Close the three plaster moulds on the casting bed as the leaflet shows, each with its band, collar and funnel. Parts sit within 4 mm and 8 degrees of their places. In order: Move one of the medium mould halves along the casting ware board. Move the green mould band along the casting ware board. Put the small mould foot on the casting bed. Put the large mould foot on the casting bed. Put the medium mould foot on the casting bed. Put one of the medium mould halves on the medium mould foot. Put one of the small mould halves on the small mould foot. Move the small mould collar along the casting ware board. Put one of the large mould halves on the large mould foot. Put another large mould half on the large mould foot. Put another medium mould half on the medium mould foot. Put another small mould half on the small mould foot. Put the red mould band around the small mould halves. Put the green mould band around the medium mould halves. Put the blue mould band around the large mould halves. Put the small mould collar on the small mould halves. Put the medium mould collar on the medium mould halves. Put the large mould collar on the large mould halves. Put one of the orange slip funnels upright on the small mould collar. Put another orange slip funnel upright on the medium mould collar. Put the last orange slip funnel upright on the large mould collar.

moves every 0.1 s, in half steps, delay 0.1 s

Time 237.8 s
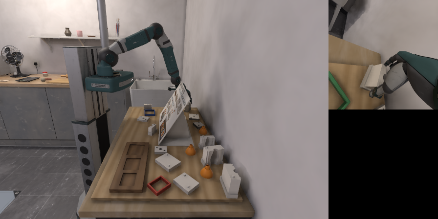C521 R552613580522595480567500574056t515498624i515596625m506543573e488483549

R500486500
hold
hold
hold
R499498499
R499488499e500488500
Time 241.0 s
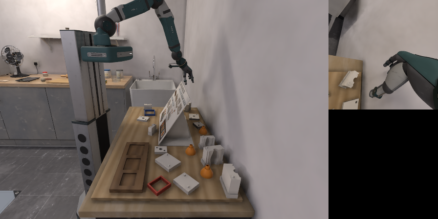C521 R552570580522595480567500574056t515498624i515596625m506543574e487440549

R497564500492484489500
R496586501490482487500
R496596501490482484500
R494596500490482484500
R494582500492484486500
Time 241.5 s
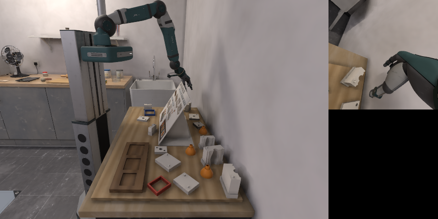C521 R552587580534591477557500582056t515498624i515596625m506543574e492455552

R496568501492486489500
R496552501495490491500
R497538500497494494500
R499524501
R499514501500498497500
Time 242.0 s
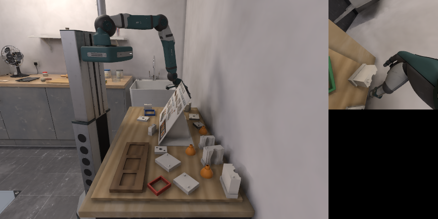C521 R551604580545586475548500588056t515498624i515596625m506543574e495472554

R497508500
R500502500
hold
hold
hold
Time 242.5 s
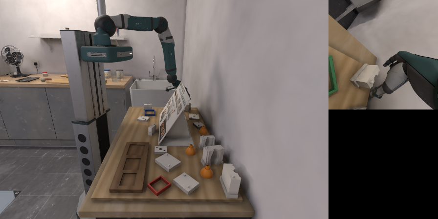C521 R551606580546585476547500588056t515498624i515596625m506543574e495474554

hold
hold
hold
R499498499
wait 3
R500516500500502503500
R500530500
R500534500501502501500
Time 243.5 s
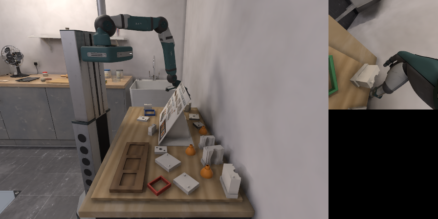C521 R551606580545586476547500588056t515498624i515596625m506543574e495475554

R500526500
R497518500
R499512501
hold
R500502500
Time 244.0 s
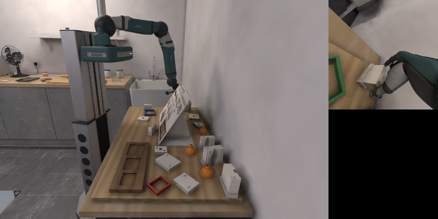C521 R551613580545586476548500588056t515498624i515596625m506543574e495481555

hold
hold
R501502501t500505500i500496500
hold
Rt500505500i500496500
R500500500t500504500i500496500
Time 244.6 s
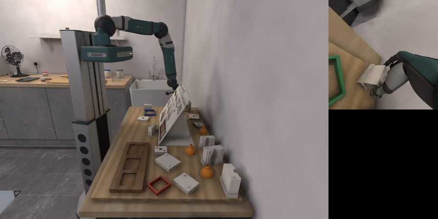C521 R551614580545586476548500588051t515502624i515592626m506543574e495482555

Rt500504500i500496500
Rt500504500i500496500
Rt500504500i500496500
Rt500501500i500499500
Rt501508500i501492500m500500499
Rt501517500i501484500m500500497
Rt501522499i502478499
Rm500500497
Rt501522498i502478498m500500497
Rm500500497
Rm500500497
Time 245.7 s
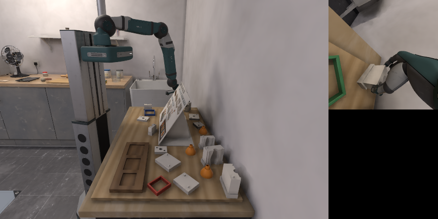C521 R551614580545586476548500588042t515507625i515586626m506544570e495482555

Rm500500497
hold
Rm500500497
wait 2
R497486500m500501498
R494472503500498500500
R481468510500496500500
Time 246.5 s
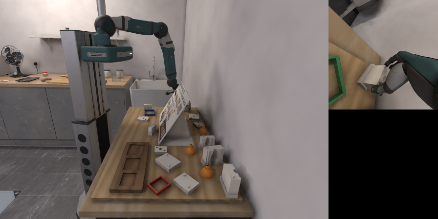C521 R551613580545586476548500588042t515507625i515586626m506544564e495481555

R462474515500494500500
R442476520500490500500
R425478523500488500500
R408486517499486501500
R398494509499486501500
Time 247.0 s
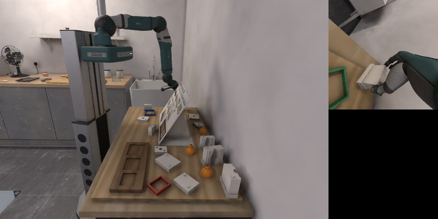C521 R540606585546586479542500591043t515507625i516586626m506545563e492472559

R394496494500488500500
R393498478500490500500
R397500460500494500500
R403500446500496500500
R412498432500500500500
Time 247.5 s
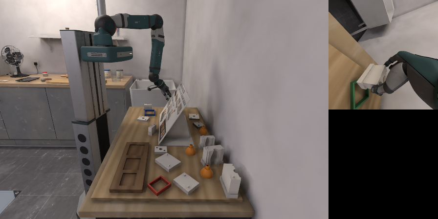C521 R512605582548586484532500595043t515507625i516586626m506545563e487469566

R421498424500504500500
R431502417500508500500
R437504411499512501500
R442504406499514501500
R448502403500518500500
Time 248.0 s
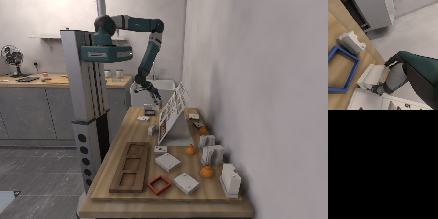C521 R492605562547586482537500593043t515507625i516586626m506545563e489477564

R452502399500524500500
R455502399500528500500t502522498
R461502399500532500500
R465502400499536499500
R471500406499538499500
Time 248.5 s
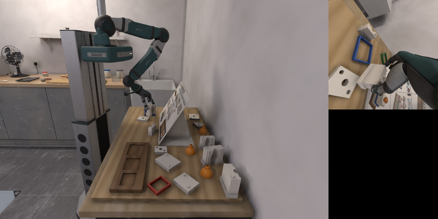C521 R479605536542586472557500583043t516507625i516586626m506545563e498491547

R475500413500538500500
R477502422499538501500
R480502425499538501500
R483504428499540499500
R484504429499540499500
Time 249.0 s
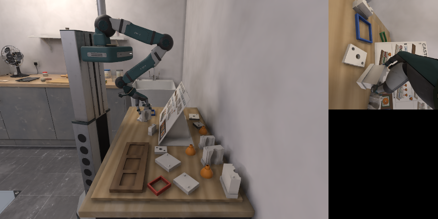C521 R471606514529586459581500558043t516507625i516586626m506545563e502500518

R484504432500538500500
R486504433500538500500
R486504433500538500500
R487502432500538500500
R489502428500538500500
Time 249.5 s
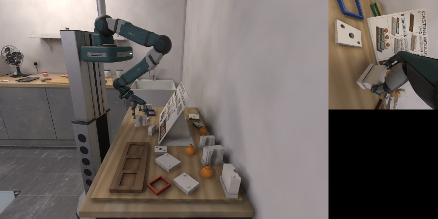C521 R467607496513586451597500526043t516507625i516586626m506545563e497503489

R487504426500538500500
R487504426500536500500
R487504429500532500500
R488506439500528500500
R491508447500522500500
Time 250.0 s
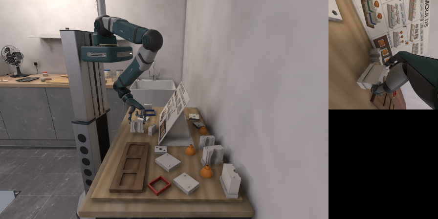C521 R463608477496586450600500493043t516507625i516586626m506545563e485498464

R494516465499514501500
R495522480499508501500
R497520491
R500514497
hold
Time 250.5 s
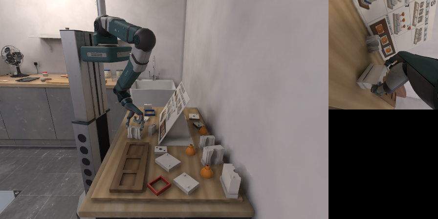C521 R461613469490586450598500481043t516507625i516586626m506545563e479498456

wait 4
Rt500511500i500489500
Rt500499500i500499500
Rt500498500i500502500
Rt500496500i500504500
Rt500493500i500507500m500499503
Rt499493500i500507500m500500506
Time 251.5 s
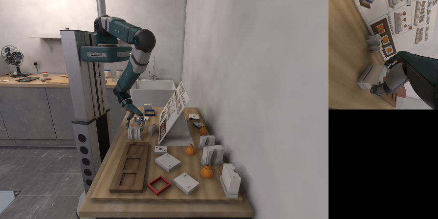C521 R461613469490586450598500481047t516504625i515589626m506545563e479499457

Rt499496500i500504500m500498507
Rm500500506
R500492500m500500505
R500478500
R501468504m500500503
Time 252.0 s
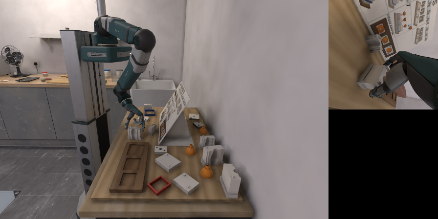C521 R461613469490586450598500481056t515498625i515595626m506543572e479498456

R503462509501498499500
R507468521501492499500m500500501
R511482540501484499500
R514494558503478497500
R518498571504472499500
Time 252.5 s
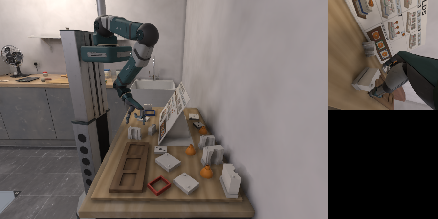C521 R463605474494587451599500487056t515498625i515595626m506543574e483493460

R521500580506466500500
R523502581506464500500
R523504581507462499500
R523504581507462499500
R524502580507462499500
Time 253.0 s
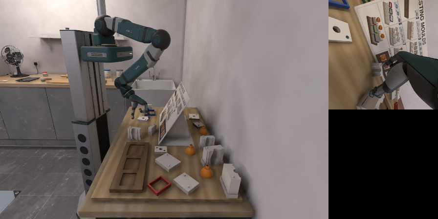C521 R469605494509589455599499517056t515498625i515595626m506543574e497497485

R525502581507462502500
R528502584507464502500
R529504588508464503500
R534504593508464503500
R535504597508466503500
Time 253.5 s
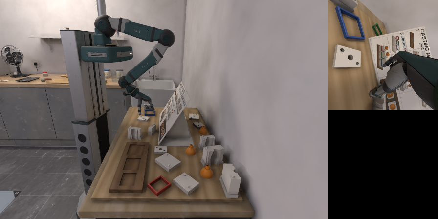C521 R476606515521592466587498549056t515498625i515595626m506543574e504494518

R538502600510470504500
R541502600510476507500
R543504600510480507500
R545506598510484507500
R548506598508488509500
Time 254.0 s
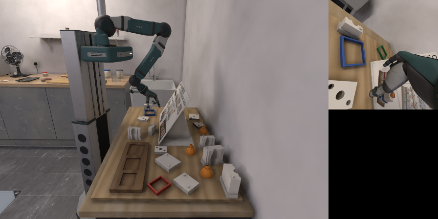C521 R487608541524595479573497569056t515498625i515595626m506543574e499482546

R551508596510494510500
R555512592510500510500
R561514589511504512500
R565514579510508513500
R567512566510514513500
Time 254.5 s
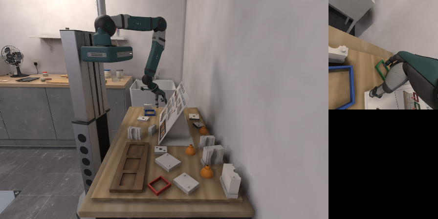C521 R501611565516598488570497571056t515498625i515595626m506543574e492473559

R561512549510516510500
R553512532508516509500
R541512516507516507500
R530510508506512506500
R518512502503508503500
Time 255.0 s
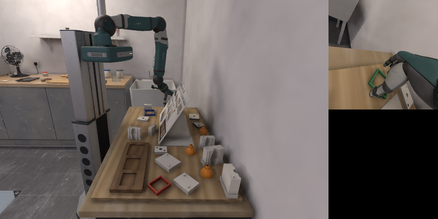C521 R516614577506600494579499561056t515498625i515595626m506543574e492474559

R510512499501504501500
R501510499
R500504500
R500500500
hold
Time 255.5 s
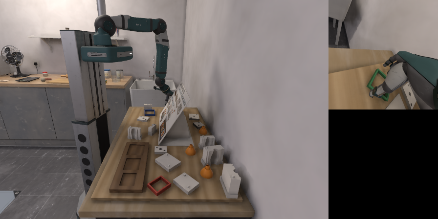C521 R518617577504600495581500558056t515498625i515595626m506543574e493476559

hold
R499514499
R499528499
R499532499
R500526500
R500518500
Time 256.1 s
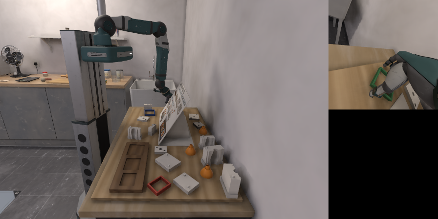C521 R518622577504600495581500558056t515498625i515595626m506543574e493480559

R500510500
R500506500
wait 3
Rt500503500i500496500
R501502499
Rt500503500
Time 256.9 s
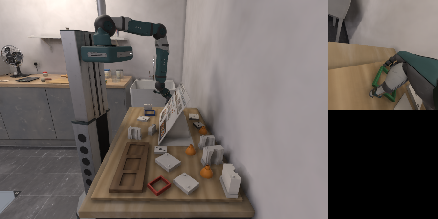C521 R518624577504600495581500558055t515499625i515594626m506543574e493483559

Rt500503500i500497500
Rt500503500i500497500
Rt500503500i500497500
Rt500503500i500497500
Rt500503500i500497500
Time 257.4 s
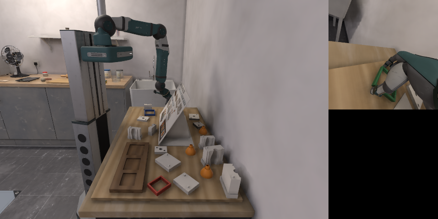C521 R519625577504600495581500558047t515504625i515588626m506543574e493484559

Rt500503500i500497500
Rt500499500i500501500
Rt501511500i501488500m500500498
Rt501525498i501475498m500500497
Rt502535495i503466494m500500497
Rm500500497
Rt502535494i503466493m500500497
Rm500500497
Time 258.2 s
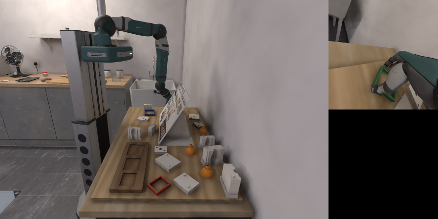C521 R519625577504600495581500558042t515507625i516585626m506544571e493484559

Rm500500497
Rm500500497
hold
Rm500500497
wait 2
R497486500m500501498
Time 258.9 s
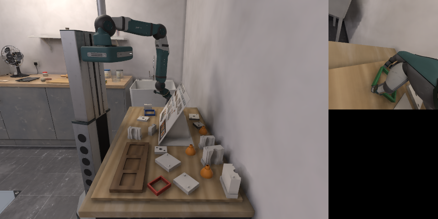C521 R519625577504600495581500558041t515507625i515585626m506544565e493484559

R494474503500498500500
R481472510500496500500
R464480515500492500500
R440486519500488500500
R420486518500484500500
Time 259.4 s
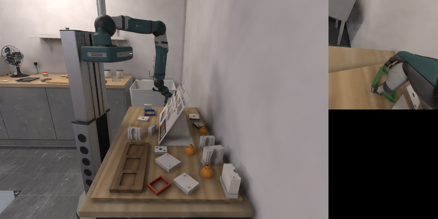C521 R515620579504600495580500560042t515507625i515585626m506545563e491479561

R404486504500484500500
R400486485500486500500
R403490463
R411494445
R418498429
